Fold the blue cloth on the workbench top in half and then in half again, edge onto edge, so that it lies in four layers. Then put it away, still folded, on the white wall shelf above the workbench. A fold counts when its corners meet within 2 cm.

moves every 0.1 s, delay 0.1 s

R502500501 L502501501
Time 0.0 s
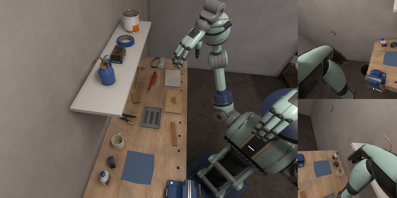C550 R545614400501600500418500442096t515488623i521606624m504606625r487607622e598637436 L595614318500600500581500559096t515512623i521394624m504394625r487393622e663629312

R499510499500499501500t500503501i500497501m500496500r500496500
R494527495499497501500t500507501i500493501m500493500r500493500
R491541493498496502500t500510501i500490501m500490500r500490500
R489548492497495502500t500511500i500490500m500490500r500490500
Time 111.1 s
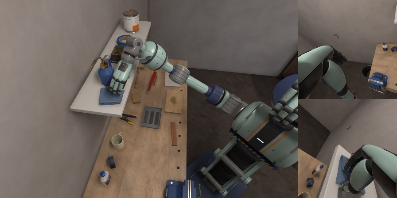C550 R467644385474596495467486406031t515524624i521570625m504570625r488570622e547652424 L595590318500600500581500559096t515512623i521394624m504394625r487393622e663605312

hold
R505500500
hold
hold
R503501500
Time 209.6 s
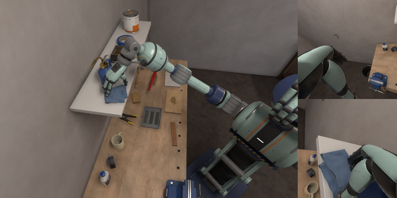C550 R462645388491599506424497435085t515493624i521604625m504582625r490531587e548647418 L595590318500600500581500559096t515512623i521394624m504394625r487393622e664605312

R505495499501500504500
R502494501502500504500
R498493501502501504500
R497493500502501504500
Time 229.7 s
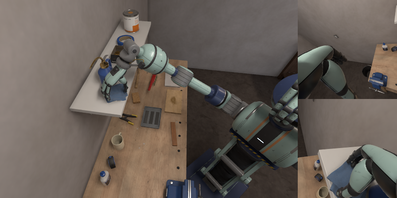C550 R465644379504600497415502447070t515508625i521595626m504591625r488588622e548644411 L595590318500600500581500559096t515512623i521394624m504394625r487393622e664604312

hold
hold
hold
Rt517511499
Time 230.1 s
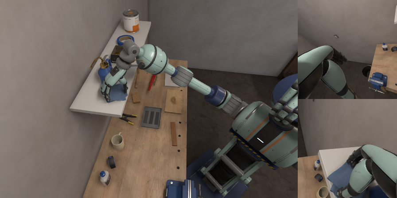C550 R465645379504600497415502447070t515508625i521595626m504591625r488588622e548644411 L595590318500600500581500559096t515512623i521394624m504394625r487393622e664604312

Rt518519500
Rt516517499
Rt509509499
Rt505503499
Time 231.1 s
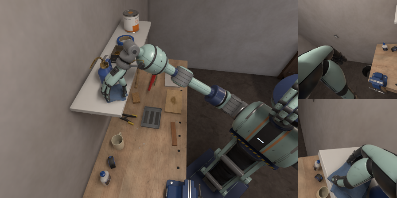C550 R465645379504600497415502447051t537527624i521595626m504591625r488588622e548644411 L595590318500600500581500559096t515512623i521394624m504394625r487393622e664604312

R507502502
R507502503
R506502502
hold
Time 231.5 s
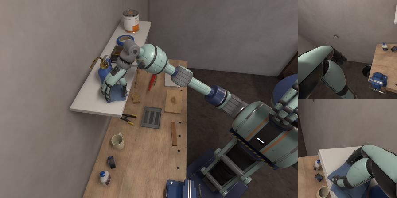C550 R465645379504600497415502447051t537527624i521595626m504591625r488588622e548644412 L595590318500600500581500559096t515512623i521394624m504394625r487393622e664604312

hold
R507494501499500505500
R510488502498501509500
R512486504497501511500
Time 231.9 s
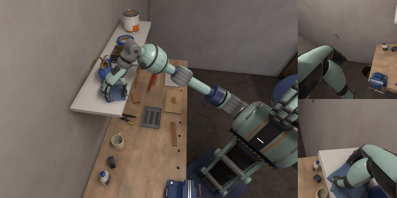C550 R466642379497600496415496448051t537527624i521595626m504591625r488588622e548646417 L594590318500600500581499559096t515512623i521394624m504394625r487393622e664604312

R514489503495503511500
R516493501494504512500
R519496499493505512500
R523498498493506513500
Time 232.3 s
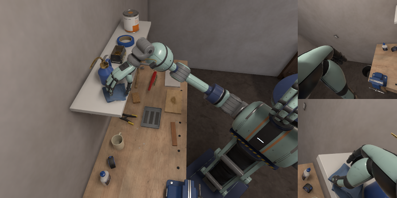C550 R470639379480597490414478454051t537527624i521595626m504591625r488588622e549654432 L595590318500600500581500559096t515512623i521394624m504394625r487393622e664604312

R524499498492507514500e505518526
R522501499492508515500
R517504501492508516500
R512508501493507516500
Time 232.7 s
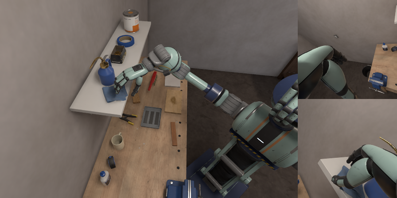C550 R478639378458589484417455467051t537527624i521595626m504591625r488588622e553664446 L595590318500600500581500559096t515512623i521394624m504394625r487393622e664605312

R508511501494507516500
R507511501495507516500
R507512501495507516500
R506513501494507516500
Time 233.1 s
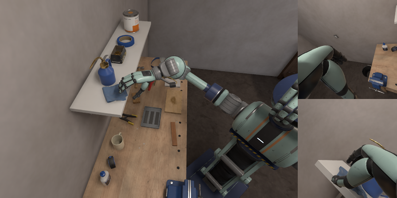C550 R479643378436575483427434480051t537527624i521595626m504591625r488588622e557672454 L594590318500600500581499559096t515512623i521394624m504394625r487393622e664605312

R502516500494505517500
R496521499495502517500
R494522499496500514500
R496513500498500508500
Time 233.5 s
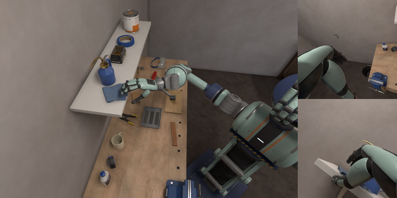C550 R478651378420557482444418488051t537527624i521595626m504591625r488588622e561680460 L595590318500600500581500559096t515512623i521394624m504394625r487393622e664605312

hold
hold
hold
hold
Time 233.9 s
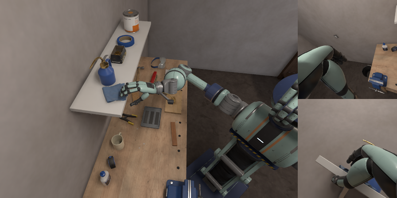C550 R477652377419555482446417489051t537527624i521595626m504591625r488588622e562681461 L595590318500600500581500559096t515512623i521394624m504394625r487393622e664605312

hold
R501498502
R501498502
hold
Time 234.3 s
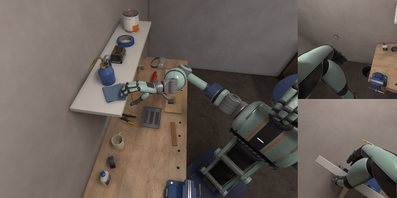C550 R477651378419555482446417489051t537527624i521595626m504591625r488588622e562681461 L595590318500600500581500559096t515512623i521394624m504394625r487393622e664605312

hold
hold
Rt490490501i500500501m500506500r500507500
Rt481506501i500501501m500517499r500515499
Rt482512500i500502500m500517498r499516498
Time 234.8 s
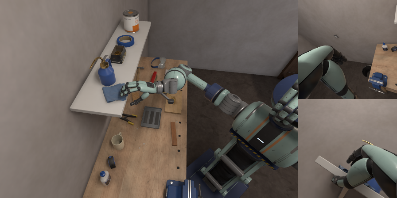C550 R477651378419555482446417489058t532522624i521596626m504595625r488592622e562681461 L595590318500600500581500559096t515512623i521394624m504394625r487393622e664605312

Rt488514500i500505499m500517497r498516496
Ri500506499m500516496r498516495
Rm500514496r498516494
Ri500505499m500511497r499514493
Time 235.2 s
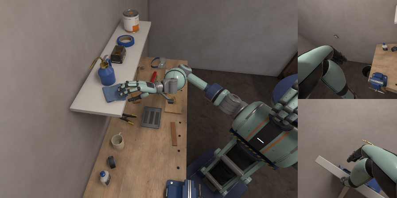C550 R477651378419555482446417489059t516536625i521602625m504618622r486614617e562681461 L595590318500600500581500559096t515512623i521394624m504394625r487393622e664605312

Rm500508498r499511494
Rm500507498r499508496
Rm500506498
Rm500506498r500504499
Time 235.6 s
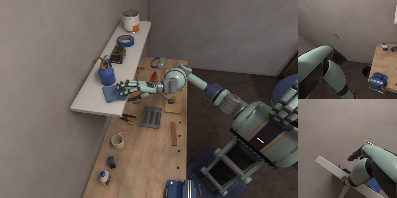C550 R477651378419555482446417489065t515537625i521604625m504629618r485629610e562681461 L595590318500600500581500559096t515512623i521394624m504394625r487393622e664605312

Rm501505498r500504498
R502500501500500499500m501504498r500504498
R503506501501500493500
R503512501502500488500
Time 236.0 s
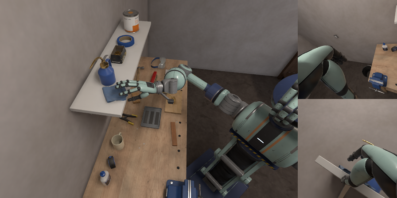C550 R477652378419557482445418488068t515537625i521604625m504636616r484634608e561680460 L595590318500600500581500559096t515512623i521394624m504394625r487393622e664605312

R503512501502500490500
R502509501502500495500
R501507501501500498500
R501505501
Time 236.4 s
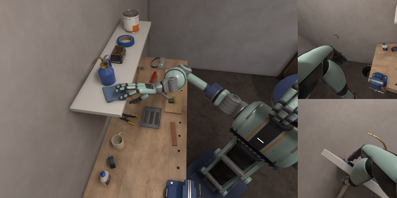C550 R478657378427566484435425486068t515537625i521604625m504636616r484634608e561680460 L595590318500600500581500559096t515512623i521394624m504394625r487393622e664605312

hold
R502501501
R504500502
R505500502
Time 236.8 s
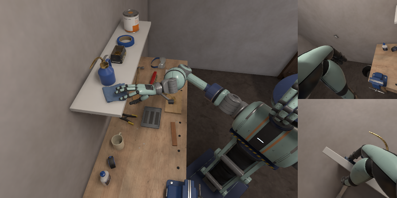C550 R478659378427566484435425486069t515537625i521605624m504636616r484634608e561681460 L595590318500600500581500559096t515512623i521394624m504394625r487393622e664604312

R506499502
R507499502
R508499502
R507499503t500500499
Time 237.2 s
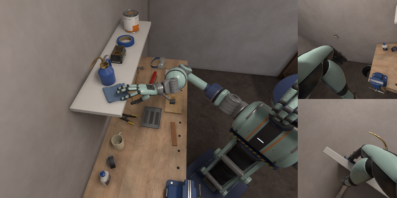C550 R480659378427566484435425486069t515537625i521606624m504636616r484634608e562681461 L595590318500600500581500559096t515512623i521394624m504394625r487393622e664605312

R507499503
R506500502t500501499
R505500501
hold
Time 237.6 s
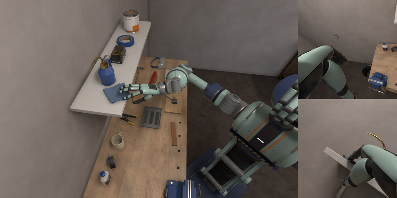C550 R482659379427566484435425486068t516538624i521606624m504636616r484634608e563681462 L595590318500600500581500559096t515512623i521394624m504394625r487393622e664605312

R501499501
hold
R501498501
R501495501
R500491501500500501500
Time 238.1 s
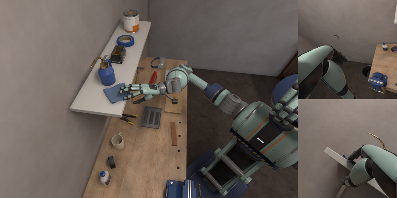C550 R482658379427566484435425486068t516538624i521605624m504636616r484634608e563681462 L595590318500600500581500559096t515512623i521394624m504394625r487393622e664605312

R494488497498500506500
R489487494497500510500
R488488494498499510500t500499500
R491489497499499507500
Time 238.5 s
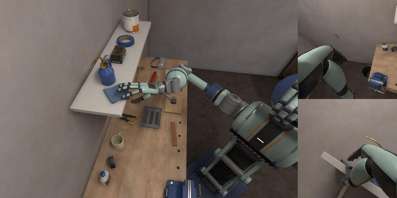C550 R479654377421559482442419488067t516538624i521604625m504636616r484634608e561681460 L595590318500600500581500559096t515512623i521394624m504394625r487393622e664605312

R496489499499500503500t500499501
R500488501
R502487502
R502489502
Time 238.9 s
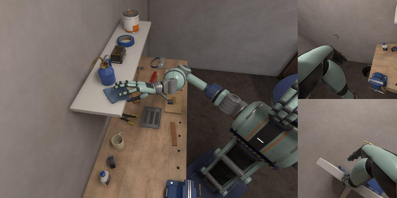C550 R476649376419556482445417488068t515537624i521604625m504636616r484634608e560679459 L595590318500600500581500559096t515512623i521394624m504394625r487393622e664605312

R502493501
hold
hold
hold
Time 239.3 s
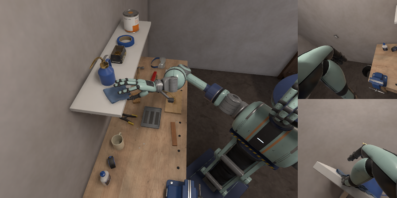C550 R476647376419556482446417489068t515537625i521604625m504636616r484634608e559679458 L595590318500600500581500559096t515512623i521394624m504394625r487393622e664605312

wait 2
R501494501
R501491502
R501492501
R502496501e494493492
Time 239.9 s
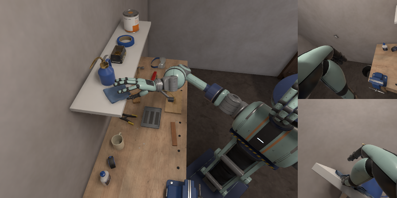C550 R476645376419556482445417489068t515537625i521604625m504636616r484634608e559678457 L595590318500600500581500559096t515512623i521394624m504394625r487393622e664604312

hold
R502498502
hold
hold
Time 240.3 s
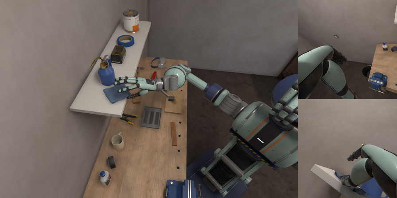C550 R476645376419556482446417489068t515537625i521604625m504636616r484634608e559678458 L595590318500600500581500559096t515512623i521394624m504394625r487393622e664605312

hold
hold
R501500500
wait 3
Ri501502499
Ri501491503
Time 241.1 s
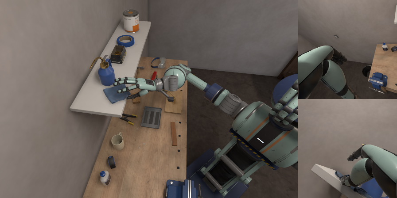C550 R476645376419556482446417489068t515537625i521604625m504636616r484634608e559678458 L595590318500600500581500559096t515512623i521394624m504394625r487393622e664605312

Ri502483504
Ri502483503
Ri501483502
Ri500483500
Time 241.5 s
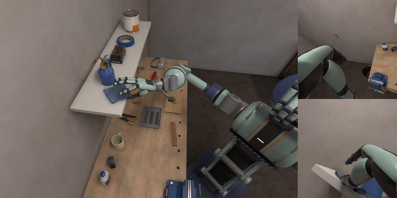C550 R476645376419556482446417489058t515537625i523583629m504636616r484634608e559678458 L595590318500600500581500559096t515512623i521394624m504394625r487393622e664605312

Ri499483499
Ri499485498
Ri499487498
Ri499491498
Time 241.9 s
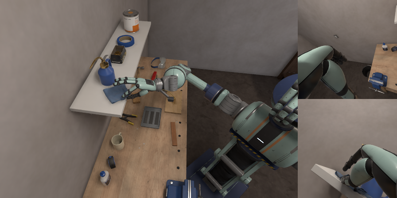C550 R476645376419556482446417489047t516537625i522562628m504636616r484634608e559678458 L595590318500600500581500559096t515512623i521394624m504394625r487393622e664605312

Ri499494498
Ri500498499
Ri500499499m500491505
Rm499484508
